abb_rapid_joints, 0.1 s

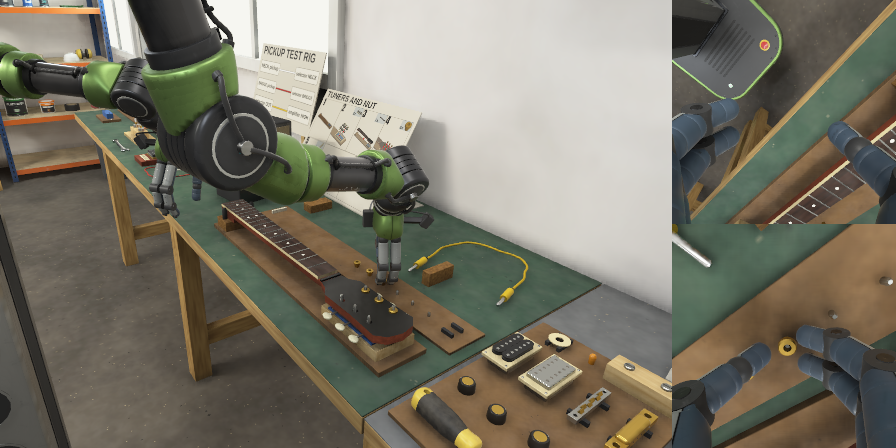R joints -11 9 68 38 -56 112, 527 -75 32, 0 0 -100, -45 -89 0, 19, tips 0 -18 146, 12 18 147, -12 17 147. L joints -42 -42 129 -40 -81 -95, 223 187 150, 1 0 -100, 79 62 0, 65, tips 0 42 145, 12 -41 147, -12 -41 147. Torso joints 842. Base. Camera 13 -708 505, 49 77 -42, 85 -53 2
T_ROB_R: MoveAbsJ [-11.3,9.3,67.6,37.7,-56.1,112.1], vmax, fine, tool0;
T_ROB_R: g_MoveTo 18.6;
T_ROB_R: Set_thumb [0.0,-18.3,145.6];
T_ROB_R: Set_index [11.5,17.5,146.8];
T_ROB_R: Set_middle [-11.5,17.2,146.8];
T_ROB_L: MoveAbsJ [-42.4,-42.3,128.9,-40.1,-81.1,-94.8], vmax, fine, tool0;
T_ROB_L: g_MoveTo 65.2;
T_ROB_L: Set_thumb [0.0,41.6,145.4];
T_ROB_L: Set_index [11.5,-40.7,146.7];
T_ROB_L: Set_middle [-11.5,-40.7,146.9];
Set_torso [842.2];
Set_base [0.0,0.0,0.0];

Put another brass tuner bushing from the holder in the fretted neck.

T_ROB_R: MoveAbsJ [-11.1,9.4,66.2,38.7,-55.0,110.6], vmax, fine, tool0;
T_ROB_R: g_MoveTo 18.7;
T_ROB_R: Set_index [11.5,17.4,146.0];
T_ROB_R: Set_middle [-11.5,17.2,146.9];
T_ROB_L: g_MoveTo 66.3;
T_ROB_L: Set_thumb [0.0,41.9,145.4];
T_ROB_L: Set_index [11.5,-41.5,146.7];
T_ROB_L: Set_middle [-11.5,-41.0,146.9];
